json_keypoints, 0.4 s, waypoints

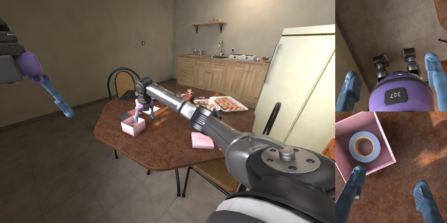R 643 -460 100, 24 -11 -96, -47 -88 -2, 77. L 443 -51 352, 0 0 -100, 0 -100 0, 100. Camera 102 -67 492, 60 -65 -48, -74 -68 0
{"right": {"points": [614.3, -447.3, 216.2, 665.8, -417.4, 101.3, 620.4, -503.2, 99.6]}, "left": {"points": [442.8, -50.5, 471.6, 442.8, -110.6, 351.7, 442.6, 9.4, 351.5]}}

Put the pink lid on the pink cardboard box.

{"right": {"points": [470.1, -537.0, 193.6, 515.6, -495.4, 78.2, 485.4, -595.0, 77.3]}, "left": {"points": [442.4, -50.7, 471.6, 442.6, -110.8, 351.7, 442.4, 9.2, 351.6]}}
